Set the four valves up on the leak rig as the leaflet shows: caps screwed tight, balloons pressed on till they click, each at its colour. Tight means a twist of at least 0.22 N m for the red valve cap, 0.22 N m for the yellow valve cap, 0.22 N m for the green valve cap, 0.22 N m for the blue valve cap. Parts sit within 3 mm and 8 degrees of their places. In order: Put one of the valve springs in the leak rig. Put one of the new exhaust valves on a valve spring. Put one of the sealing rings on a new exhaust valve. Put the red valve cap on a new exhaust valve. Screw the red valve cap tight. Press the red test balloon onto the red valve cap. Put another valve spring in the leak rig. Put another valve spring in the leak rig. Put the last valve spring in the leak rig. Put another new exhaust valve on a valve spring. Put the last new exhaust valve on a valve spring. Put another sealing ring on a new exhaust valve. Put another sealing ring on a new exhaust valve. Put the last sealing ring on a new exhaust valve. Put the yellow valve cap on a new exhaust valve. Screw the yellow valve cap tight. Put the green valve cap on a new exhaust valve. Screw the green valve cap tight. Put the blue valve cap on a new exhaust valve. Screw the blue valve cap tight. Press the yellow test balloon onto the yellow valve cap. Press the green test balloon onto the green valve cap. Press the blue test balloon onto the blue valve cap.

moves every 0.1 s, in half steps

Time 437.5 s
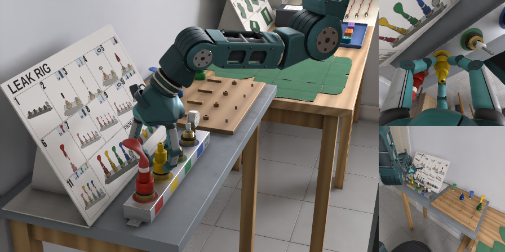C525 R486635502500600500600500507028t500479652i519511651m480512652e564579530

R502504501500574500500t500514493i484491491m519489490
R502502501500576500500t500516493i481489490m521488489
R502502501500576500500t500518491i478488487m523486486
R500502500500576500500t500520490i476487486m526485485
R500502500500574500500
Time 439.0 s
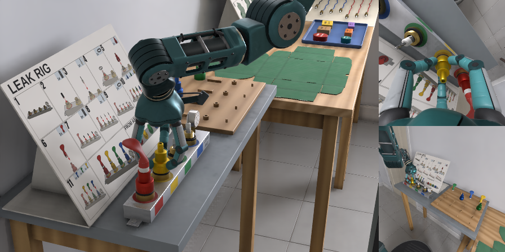C525 R487635503500600500487500401026t500481651i520511652m480511652e542568516

hold
Rt500513494i480489490m520488489
Rt500504498i493496497m507496497
Rt500499500i501500500m499500500
Rt500499500
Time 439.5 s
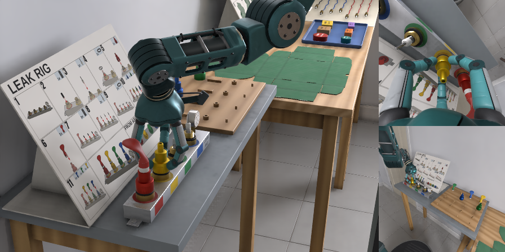C525 R487635503500600500486500401030t500480651i521512652m479512652e542568516

Rt500498500i501501500m499501500
Rt500498500i501501500m499501500
R499502497498500499500t500497500i503502500m497501500
Rt500497500
hold
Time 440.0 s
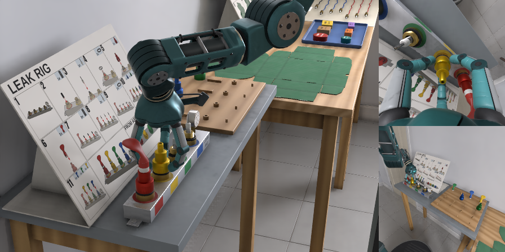C525 R487635502500600500486500401037t500475651i525514652m476514653e542568516

Rt500498500i499500500
Rt500498501i500500501
Rt500497501
R500500500500496500500
R500500500500474500500
R500500500500450500500t500499500
R500500500500436500500
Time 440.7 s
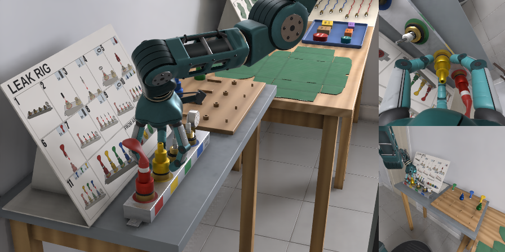C525 R487635502500600500498500400040t500472652i525514653m475514653e544569517

R502500501500434500500
R502500501500434500500
R500500500499434502500
R498502499499434502500
R501502498500434500500
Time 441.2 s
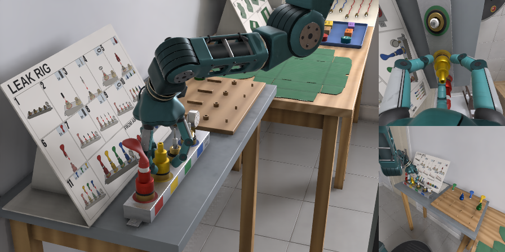C525 R487635502500600500558500419040t500472652i525514653m475514653e553574522

R500500500500434500500
R500500500499434502500
R500500500499434502500
R502500501500436500500
R499500502500436500500
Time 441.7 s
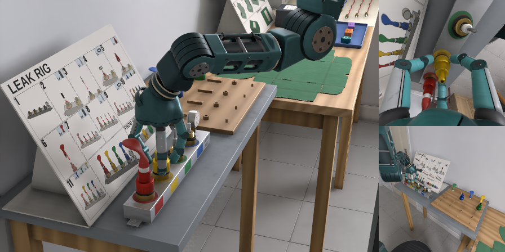C525 R487635502500600500593500464040t500472652i525514653m475514653e561578527

R499500502499438502500
R499500502499460502500
R502500501500484500500
R500500500
hold
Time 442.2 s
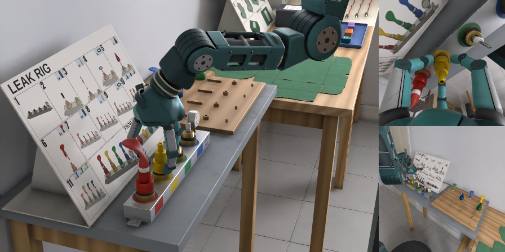C525 R487635502500600500600500493040t500472652i525514653m475514653e564579529

Rt500503500i497498500m503498500
Rt500505500i495497500m505497500
Ri495497500
Rt500505500i495497500m502499500
Rt500502500i499499499m500500499
Rt500512495i484491492m516491492
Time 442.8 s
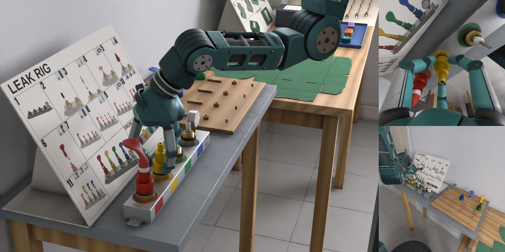C525 R486635502500600500600500493032t500477653i521512653m478513653e564579529

Rt500521489i473484482m528484483
Rt500519490i474485484m527485485
Rt500521489i471484481m529483482
Rt500524487i468482478m532481478
Rt500526485i465480474m535480475
Rt500529482i462479470m538478470
Rm538478471
Rt500528483
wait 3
R502498501500508500500
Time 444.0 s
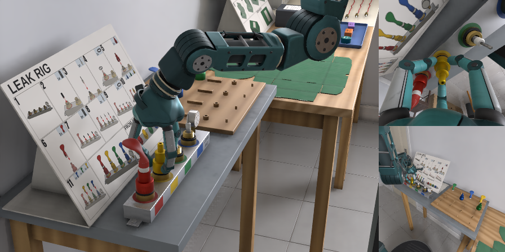C525 R486636502500600500600500492027t500479651i519511652m480512652e563579529

R502498501500516500500
R502498501500518500500t500526485i464480473m536480474
R500498500500518500500t500527484i463480472m536480473
R500498500500520500500t500529483i462479470m537479471
R502498501500522500500i462479470m537479472
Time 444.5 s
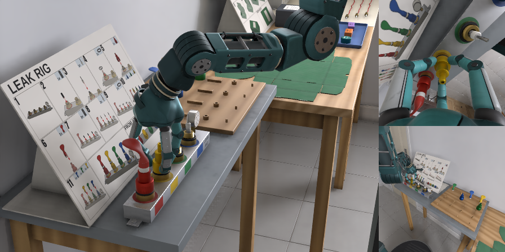C525 R486636502500600500598500479027t500479651i519511652m481511651e562578528

R502498501500522500500i461479470m536480472
R501498503500522500500
hold
hold
hold
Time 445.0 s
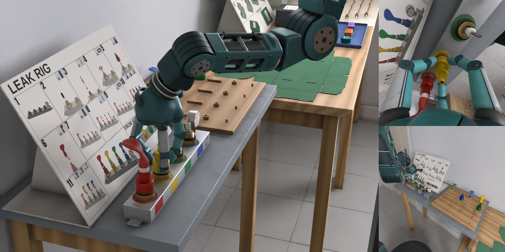C525 R487635502500600500594500467027t500479651i518511652m480511651e561578527

R500500500502504501500i463480471m537479472
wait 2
Rt500522488i470484480m530484481
Rt500508497i489494495m511494495
Rt500499500i501500500m500500501
Rt500499500m499500500
Rt500498500i501501500m499500500
Ri501501499m499501499
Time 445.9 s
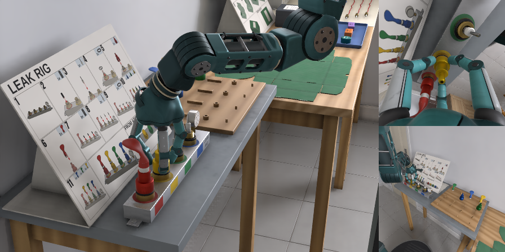C525 R487635502500600500594500466032t500476652i520512652m478513652e561578527

Rt500496499i503502499m498501499
Rm497501499
Rt500498500i502501500
Rt500499501i503502501
Rt500499501m499500501
Rt500498501
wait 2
R500498500
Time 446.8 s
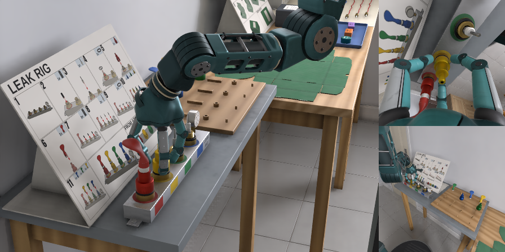C525 R486635502500600500594500466041t500471652i525514652m475515652e561578527

R500488500
R500474500
R500458500
R500450500
R498446499
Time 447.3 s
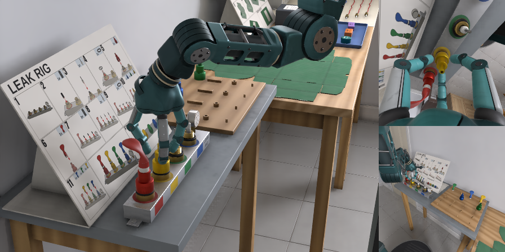C525 R487628502500600500594500466042t500471652i525514652m475515652e561578527

R498446499
R500456500
R502470501
R502484501
hold
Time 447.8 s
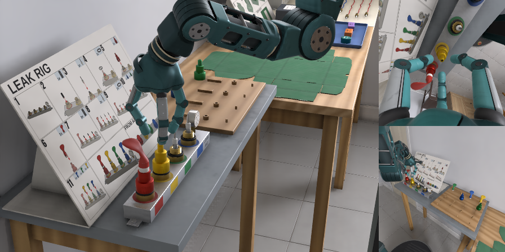C525 R487618502500600500594500466042t500471652i525515652m475515652e560577526

hold
hold
R507500514
R518498529498502499500
R532498550498506499500
R537498563500508500500
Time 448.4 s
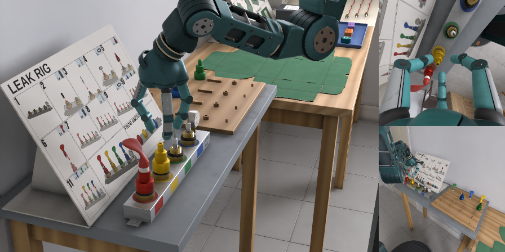C525 R489618506500600500594500465042t500471652i525515652m475515652e563578529

R536500582502512501500
R532502597500516500500
R528502606500518500500
R526502606501518498500
R526500607503518499500
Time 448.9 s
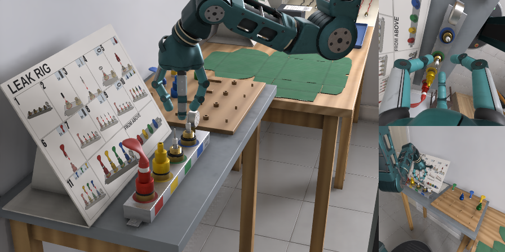C525 R498618532500600499588500452042t500471652i525515652m475515652e574581537

R526500607502518501500
R525500607502518501500
R527500608502518501500
R527500608503518499500
R525500607501518498500
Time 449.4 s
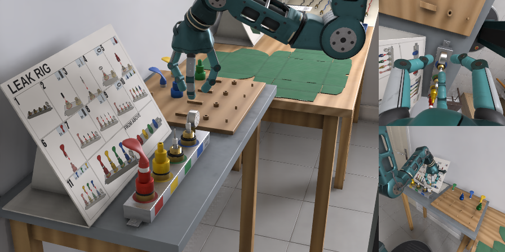C525 R504618559500600499579500438042t500471652i525515652m475515652e580581538

R524500607500518500500
R524500607502518501500
R521502608503520499500
R514504609503522499500
R507504611502524501500
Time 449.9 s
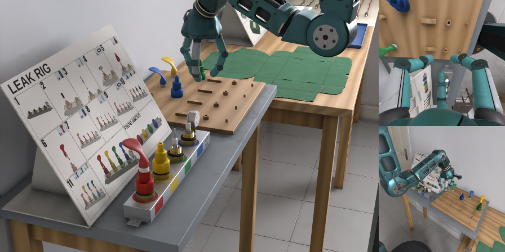C525 R509618587500600499567499426042t500471652i525515652m475515652e575581542

R503502609502524501500
R503502609503524499500
R505502610503524499500
R505502610503524499500
R503502609502524501500
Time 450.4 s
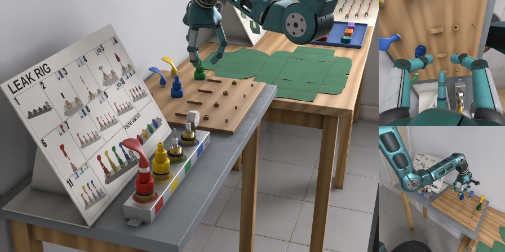C525 R510619615500600499550499413042t500471652i525515652m475515652e565577555

R504502607502524501500
R505504605502522501500
R503508594503518499500
R500512584501514498500
R499516573500510500500
